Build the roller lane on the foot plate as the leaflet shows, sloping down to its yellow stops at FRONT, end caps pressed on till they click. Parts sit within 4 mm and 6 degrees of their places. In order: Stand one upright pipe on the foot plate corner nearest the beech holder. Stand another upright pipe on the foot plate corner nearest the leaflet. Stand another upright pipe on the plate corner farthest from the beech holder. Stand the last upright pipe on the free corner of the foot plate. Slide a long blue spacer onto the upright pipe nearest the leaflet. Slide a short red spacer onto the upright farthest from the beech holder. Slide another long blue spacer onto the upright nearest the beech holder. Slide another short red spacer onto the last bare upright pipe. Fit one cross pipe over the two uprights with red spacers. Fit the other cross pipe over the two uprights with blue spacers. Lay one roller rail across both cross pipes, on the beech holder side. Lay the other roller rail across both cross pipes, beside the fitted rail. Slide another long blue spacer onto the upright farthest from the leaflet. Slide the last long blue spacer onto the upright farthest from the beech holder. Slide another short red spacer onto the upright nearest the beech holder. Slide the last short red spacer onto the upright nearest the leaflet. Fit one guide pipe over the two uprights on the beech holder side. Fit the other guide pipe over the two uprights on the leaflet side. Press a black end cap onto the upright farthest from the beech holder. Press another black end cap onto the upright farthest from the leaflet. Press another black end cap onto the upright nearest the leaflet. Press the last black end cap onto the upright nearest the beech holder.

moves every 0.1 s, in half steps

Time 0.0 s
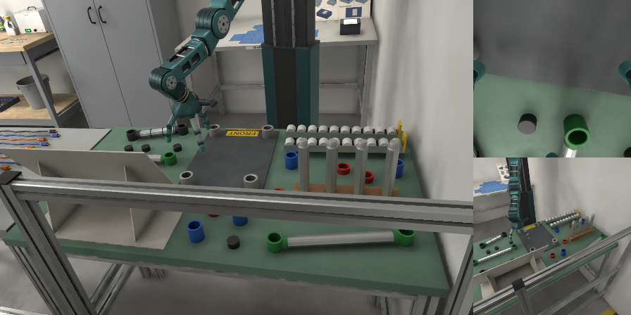C533 R446648516500600500444500417148t500416653i573542653m427542653e474565549

hold
R484500506498492503500t500506500i495497500m505497500
R458502512494480505500t500512500i490494500m510494500
R439496521494470505500i490494500m510494500
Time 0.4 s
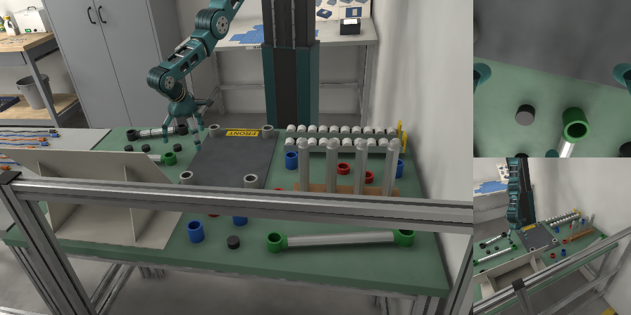C533 R441648517498600497452496412134t500424653i566538653m434538653e474566550

R433486529497464505500t500509500i491495500m509495500
R424470540501456503500t500506500i491495500m509495500
R410454549503446502500t500505500i491495500m509495500
R404438558503442502500t500505500i491495500m509495500
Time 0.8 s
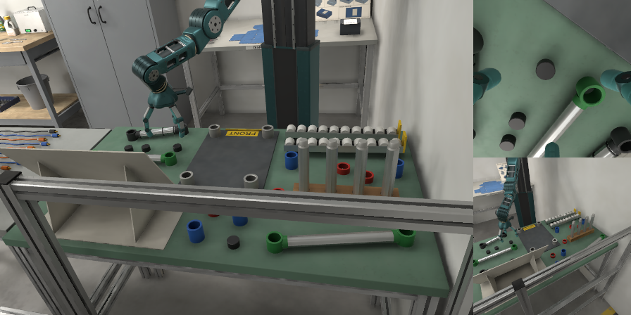C533 R423641526498600496486496401113t500433653i555532653m445532653e469566555

R410432564505444503500t500507500i491495500m509495500
R418424570506450502500t500508500i490495500m509495500
R425416572504454501500t500508500i490494500m510494500
R434412574504460501500t500508500i490494500m510494500
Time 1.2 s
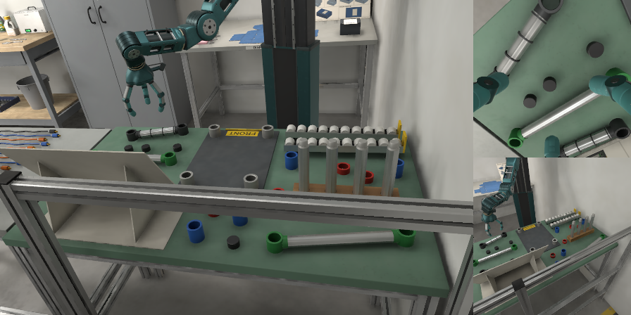C533 R406624541498600498522498402090t500442653i544525653m456526653e464569563

R447414570506468499500t500508500i490494500m510494500
R456424560504474498500t500508500i490494500m510494500
R464440548502480497500t500508500i489494500m511494500
R467462540501480498500t500511500i489494500m511494500
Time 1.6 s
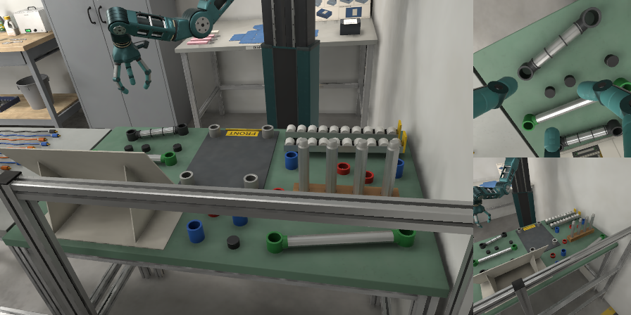C533 R397609553500600500539500408065t500451653i532519653m467519653e459568569

R464478534500478500500t500512500i495497500m505497500
R471490524500484500500t500512500i495497500m505497500
R486496510502492501500t500513500
Rt500504499i492496498m508496498
